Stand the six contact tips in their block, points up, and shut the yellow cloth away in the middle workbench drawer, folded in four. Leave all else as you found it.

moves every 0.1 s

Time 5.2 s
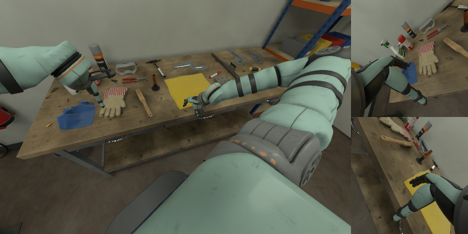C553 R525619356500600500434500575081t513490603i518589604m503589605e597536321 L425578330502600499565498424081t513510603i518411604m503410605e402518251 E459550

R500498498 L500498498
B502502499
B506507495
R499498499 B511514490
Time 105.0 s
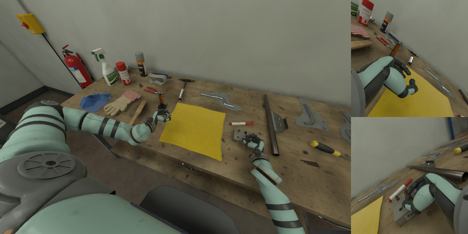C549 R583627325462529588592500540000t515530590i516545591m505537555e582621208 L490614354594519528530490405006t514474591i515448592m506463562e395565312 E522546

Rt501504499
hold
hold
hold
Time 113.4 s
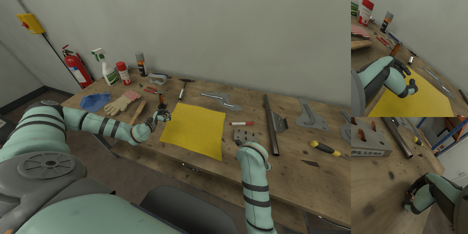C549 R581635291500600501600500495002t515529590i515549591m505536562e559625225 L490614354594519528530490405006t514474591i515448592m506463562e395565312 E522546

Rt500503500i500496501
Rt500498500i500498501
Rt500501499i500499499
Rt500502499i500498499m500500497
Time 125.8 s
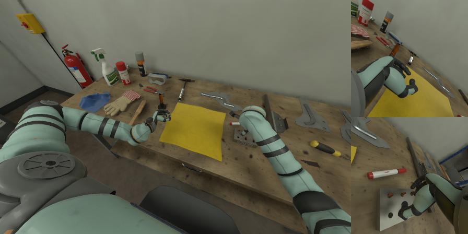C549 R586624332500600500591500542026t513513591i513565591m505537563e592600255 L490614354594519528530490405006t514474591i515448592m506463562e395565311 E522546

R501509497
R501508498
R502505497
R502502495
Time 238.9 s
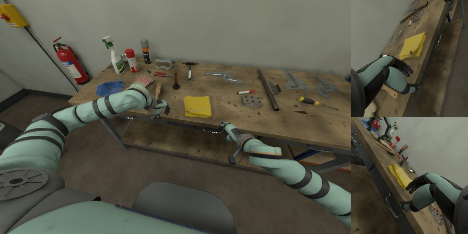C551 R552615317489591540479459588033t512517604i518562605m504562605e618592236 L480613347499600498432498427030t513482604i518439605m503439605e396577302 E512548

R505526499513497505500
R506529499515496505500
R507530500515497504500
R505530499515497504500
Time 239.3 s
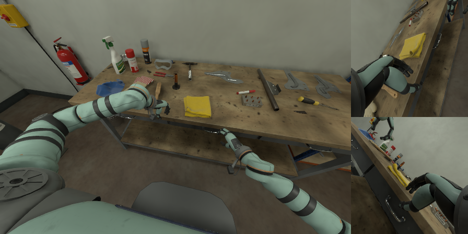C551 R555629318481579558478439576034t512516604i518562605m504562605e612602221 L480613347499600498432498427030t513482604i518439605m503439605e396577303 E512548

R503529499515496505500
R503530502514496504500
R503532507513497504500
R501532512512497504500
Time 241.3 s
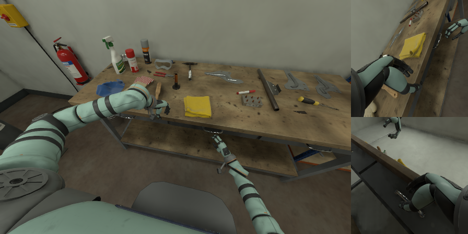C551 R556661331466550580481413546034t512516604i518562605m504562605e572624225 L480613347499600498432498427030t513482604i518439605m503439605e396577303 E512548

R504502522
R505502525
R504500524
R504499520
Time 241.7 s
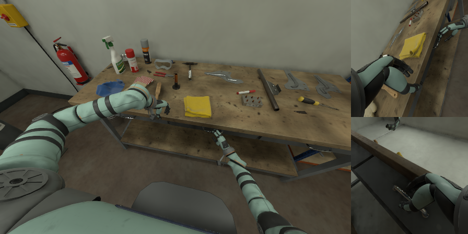C551 R558662342466550580481413546034t512516604i518562605m504562605e572622238 L480613347499600498432498427030t513482604i518439605m503439605e396577302 E512548

R504500516
R503500510
R502500505
hold
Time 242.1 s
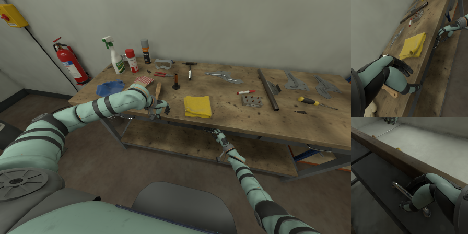C551 R559663346466550580481413546034t512516604i518562605m504562605e572620245 L480613347499600498432498427030t513482604i518439605m503439605e396577302 E512548

hold
hold
Rt500505500i500496500m500496500
hold
Rt500505500i500496500m500496500
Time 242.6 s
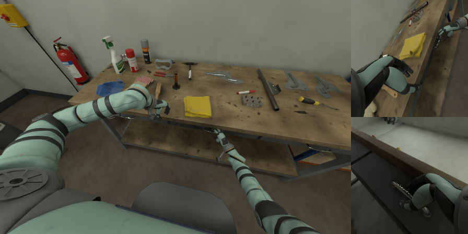C551 R559663346466550580481413546026t513520604i518559605m504559605e572620245 L480613347499600498432498427030t513482604i518439605m503439605e396577302 E512548

Rt500504500i500496500m500496500
Rt500503500i500496500m500496500
Rt500503500i500496500m500496500
Rt500504500i500496500m500496500
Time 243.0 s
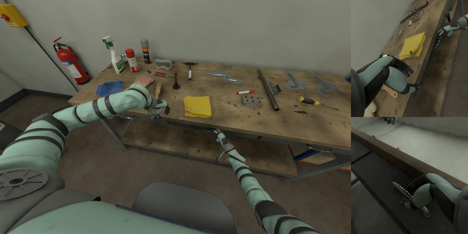C551 R559663346466550580481413546018t513523604i518554605m504554605e572620245 L480613347499600498432498427030t513482604i518439605m503439605e396577302 E512548

Ri500496500m500496500
Rt500504500i500501500m500496500
Rt500504500m500496500
Rt500504500m500496500
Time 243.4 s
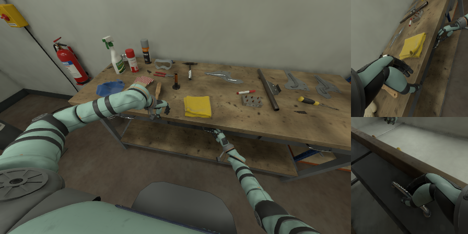C551 R559663346466550580481413546012t513528604i518555605m504550605e572620245 L480613347499600498432498427030t513482604i518439605m503439605e396577302 E512548

Rt500504500m500496500
Rt500504500m500496500
Rt500504500m500496500
Rt500504500m500495500
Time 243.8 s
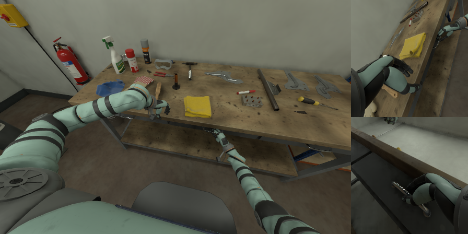C551 R559663346466550580481413546005t513532604i518555605m504545605e572620245 L480613347499600498432498427030t513482604i518439605m503439605e396577302 E512548

Rt500504500
Rt500506498i499496499m500499499
Rt502520491i499487496m500496497
Rt504531481i499478491m500491494
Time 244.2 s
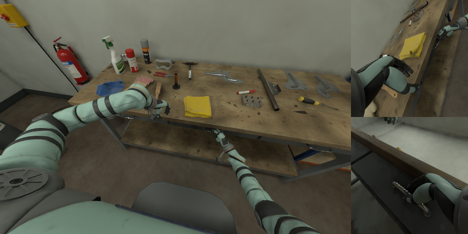C551 R559663346466550580481413546000t513536604i518552605m504541604e572620245 L480613347499600498432498427030t513482604i518439605m503439605e396577302 E512548

Rt505533478i499477489m500490494
Rt505532479i498477489m501491495
R498496496t503530480m501495497
R498495494t503528482
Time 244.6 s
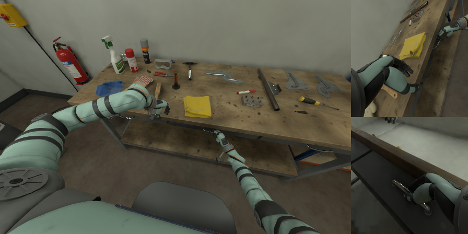C552 R559664346467550580481414547000t514540602i516549604m504535600e572620245 L480613346499600498432498427030t513482604i518439605m503439605e396576301 E512548

R498494491
R498494489
R497494486501499500500
R497494483
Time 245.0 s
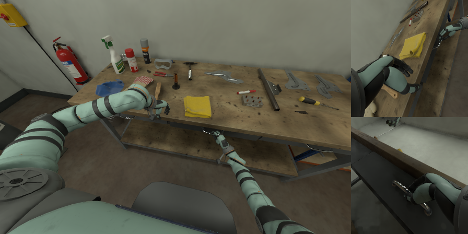C552 R558664342466550580481414547000t514540602i516549604m504535600e572621241 L480613346499600498432498427030t513482604i518439605m503439605e396576301 E512548

R496494482
R496495482
R497495486
R498495492
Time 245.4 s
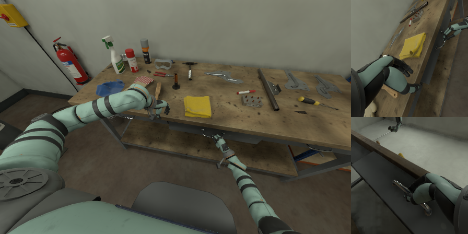C551 R557664337466550580481413546000t514540602i516548603m504534600e572622235 L480613347499600498432498427030t513482604i518439605m503439605e396576302 E512548

Rt503529482m501496498
hold
hold
R498495492500500500500
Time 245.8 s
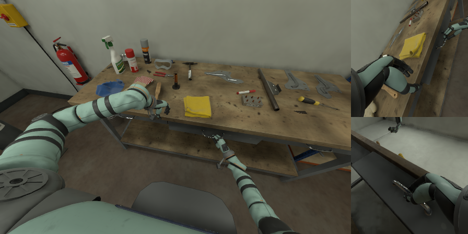C552 R557664337466550580481413546000t514539602i516548603m504534600e572623234 L480613347499600498432498427030t513482604i518439605m503439605e396576302 E512548

R497495487499500500500
R496495482498500500500
R495495478497500501500t502528482m501495497
R494495476497499501500e499502475
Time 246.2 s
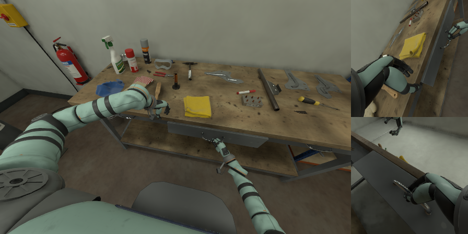C552 R555664329466553578482415550000t514540602i516548603m504534601e572624226 L480613346499600498432498427030t513482604i518439605m503439605e396576302 E512548

R494496474497499501500
R494495474497500501500
R494495473496500501500
R494495473496499501500t502528482i501480490m501494496
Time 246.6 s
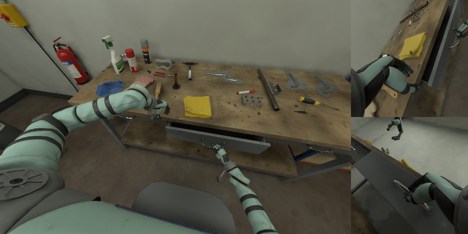C552 R553664319465557574483418555000t514540602i516548603m504534601e572624215 L480613347499600498432498427030t513482604i518439605m503439605e396577302 E512548

R494495473497499501500
R494496472497500501500
R494496472497500501500
R493496472496499501500
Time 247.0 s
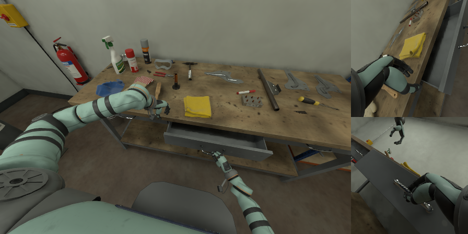C551 R551664308465561571484421559000t514540602i516548603m504534600e572623204 L480613347499600498432498427030t513482604i518439605m503439605e396577302 E512548

R493497473496499501500
R494497474497500501500
R494496475498500500500
R495496477t501528483i500481491m501494496
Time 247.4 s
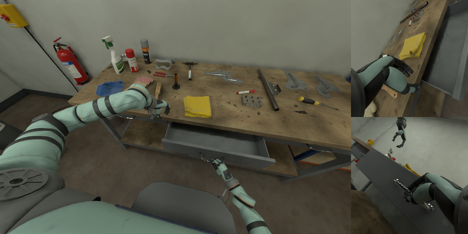C551 R549664298464564568485424563000t514540602i517548603m504533600e572620195 L480613347499600498432498427030t513482604i518439605m503439605e396577302 E512548

R495496480
R496496484500499500500
R497496488
R497496492
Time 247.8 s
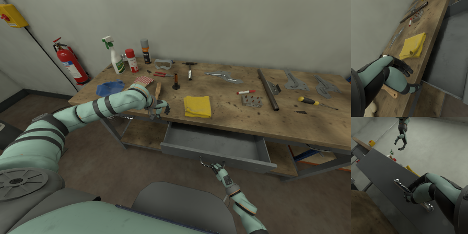C551 R548664293464564568484424563000t513540603i517548604m504533600e571618190 L480613347499600498432498427030t513482604i518439605m503439605e396577302 E512548

hold
hold
hold
R498496494m501494495
R496495490
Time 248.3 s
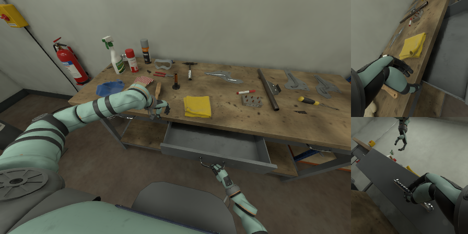C551 R547664292464564568485424563000t513540603i517548604m504533600e571618189 L480613347499600498432498427030t513482604i518439605m503439605e396577302 E512548

R496495487
R496496487
R497496487
R497496488
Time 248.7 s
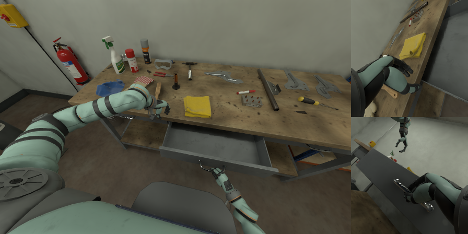C551 R547664288464564568485424563000t513540603i517548604m504533599e570617185 L480613347499600498432498427030t513482604i518439605m503439605e396577302 E512548

R498496492
hold
hold
R498496493
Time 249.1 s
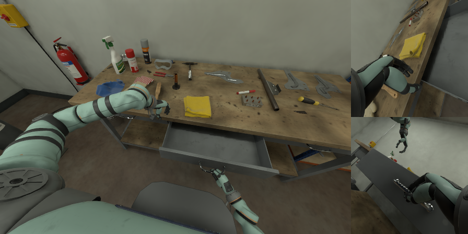C551 R546664287464563568484424563000t513540603i517548604m504533599e569616184 L480613347499600498432498427030t513482604i518439605m503439605e396577302 E512548

R498496489
R497496488
R497496489t500528483
R497496489
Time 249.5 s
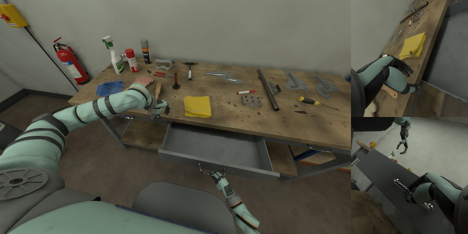C551 R546664283464564568485424563000t513540603i517548604m504533599e568615182 L480613347499600498432498427030t513482604i518439605m503439605e396577302 E512548

R497496489
hold
hold
hold
R498496494
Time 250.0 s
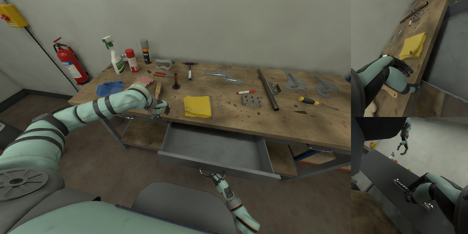C551 R545664281464563568484424563000t513540603i517548604m504533599e568615180 L480613347499600498432498427030t513482604i518439605m503439605e396577302 E512548

R497496491
R497496489
R497496489
R496496489
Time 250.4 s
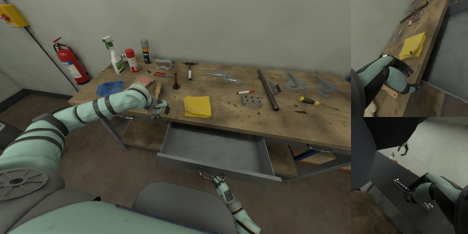C551 R544664278464564568485424563000t513540603i517548604m504533599e567613178 L480613347499600498432498427030t513482604i518439605m503439605e396577302 E512548

R496496490
R497496493
R498496496
hold
hold
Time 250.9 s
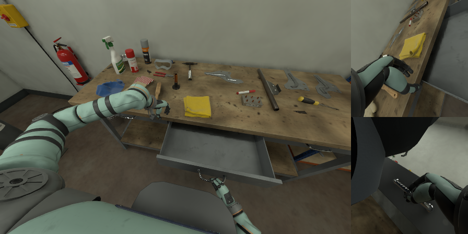C551 R544664276464563568485424563000t513540603i517548604m504533599e566613177 L480613347499600498432498427030t513482604i518439605m503439605e396577302 E512548

R498496493
R497496490t500527483i499480490m501494495
R496496488e495495492
R496496488e494495492
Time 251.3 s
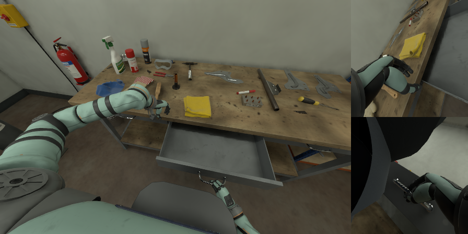C551 R543664274464564568485424563000t513540603i518547604m504533599e565611174 L480613347499600498432498427030t513482604i518439605m503439605e396577302 E512548

R497496489
R497495490i498482490m500494496
R498495493
hold
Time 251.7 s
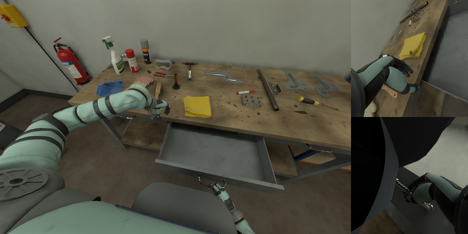C551 R543664271464564568485424563000t513540603i519547604m504532599e564610173 L480613347499600498432498427030t513482604i518439605m503439605e396577302 E512548

Ri498483492
hold
Rt499521488i499487494m500495496 Lt500504500i500497500m500496500
Rt500508497i501495498m500498499 Lt500508500i500492500m500492500
Rt500499500i501500500m500501500
Rt500499500i500501500
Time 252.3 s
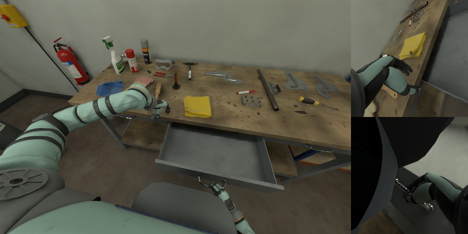C551 R543663271464563568485424563000t514538604i518548604m504533599e564610173 L480613347499600498432498427042t513488604i518433605m503433605e396577302 E512548

Rt499500499i500502500m500502500
Rt499500499i501502500m500503500
Rt499494500i501506500m500510502
Rt499485500i500515500m500521504
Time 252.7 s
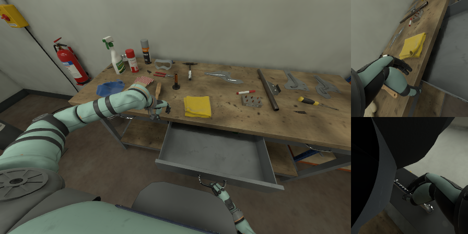C551 R543663271464563568484424563000t514535603i519551604m504536599e564610173 L480613347499600498432498427046t513490604i518431605m503431605e397577303 E512548

Rt499479500i500523500m500528505
Rt499479501i499520501m499525504
Ri499510501m499516502
Ri499501501
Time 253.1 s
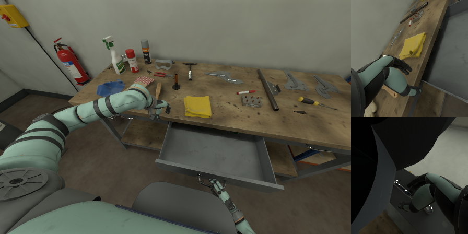C551 R543663271464563568484424563045t513513604i519574605m504565605e564610173 L480613347499600498432498427046t513490604i518431605m503431605e397577303 E512548

Ri499496500
Ri500495500
Rm500501500
Ri500498500
